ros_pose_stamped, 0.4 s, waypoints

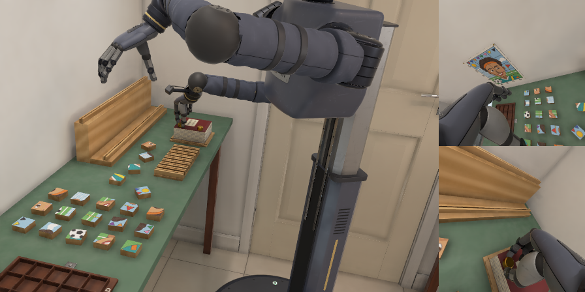R 284 -510 858, 0 0 -100, 22 -98 0, 8, tips 11 29 125, 19 61 125, 6 45 69, -10 41 62, -21 41 56. L 508 -29 1182, 0 0 -100, -100 0 0, 96, tips 15 12 123, 21 -106 124, 4 -106 125, -13 -107 122, -28 -104 102. Base. Camera 567 968 1470, -26 -87 -42, -96 25 8
right_pose: {position: {x: 0.2836, y: -0.5102, z: 0.8578}, orientation: {x: 0.994, y: 0.110, z: 0.000, w: 0.002}}
right_gripper: {position: 0.0083}
right_thumb: {thumb_x: 0.0112, thumb_y: 0.0294, thumb_z: 0.1246}
right_index: {index_x: 0.0187, index_y: 0.0607, index_z: 0.1254}
right_middle: {middle_x: 0.0065, middle_y: 0.0446, middle_z: 0.0693}
right_ring: {ring_x: -0.0102, ring_y: 0.0413, ring_z: 0.0623}
right_little: {little_x: -0.0213, little_y: 0.0406, little_z: 0.0563}
left_pose: {position: {x: 0.5080, y: -0.0293, z: 1.1822}, orientation: {x: 0.707, y: -0.707, z: 0.000, w: 0.000}}
left_gripper: {position: 0.0960}
left_thumb: {thumb_x: 0.0150, thumb_y: 0.0120, thumb_z: 0.1231}
left_index: {index_x: 0.0211, index_y: -0.1057, index_z: 0.1242}
left_middle: {middle_x: 0.0040, middle_y: -0.1062, middle_z: 0.1253}
left_ring: {ring_x: -0.0126, ring_y: -0.1069, ring_z: 0.1215}
left_little: {little_x: -0.0282, little_y: -0.1044, little_z: 0.1022}
base: {forward: 0.0000, left: 0.0000, turn_left: 0.000}

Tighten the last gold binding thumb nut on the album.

right_pose: {position: {x: 0.2837, y: -0.5101, z: 0.8580}, orientation: {x: 0.994, y: 0.109, z: 0.000, w: 0.001}}
right_gripper: {position: 0.0126}
right_thumb: {thumb_x: 0.0169, thumb_y: 0.0259, thumb_z: 0.1247}
right_index: {index_x: 0.0150, index_y: 0.0649, index_z: 0.1251}
right_middle: {middle_x: 0.0065, middle_y: 0.0445, middle_z: 0.0693}
right_ring: {ring_x: -0.0102, ring_y: 0.0413, ring_z: 0.0624}
right_little: {little_x: -0.0216, little_y: 0.0407, little_z: 0.0554}
base: {forward: 0.0000, left: 0.0000, turn_left: -0.001}
